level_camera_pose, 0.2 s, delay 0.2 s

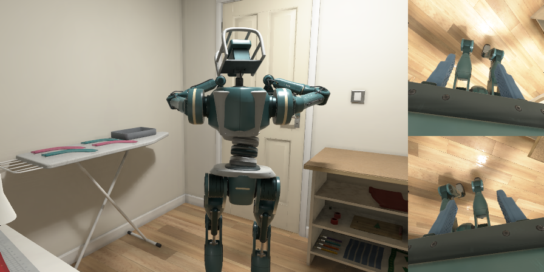R 379 187 1705, -1 100 0, 100 1 -8, 70. L 100 190 1726, 0 100 0, 100 0 -8, 70. Base. Camera 1286, 0 18 98, 100 0 0
R595547676499600500600501492070 L525547682500600500600500492070 B500500500

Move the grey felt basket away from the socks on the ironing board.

L525548682 B503558554
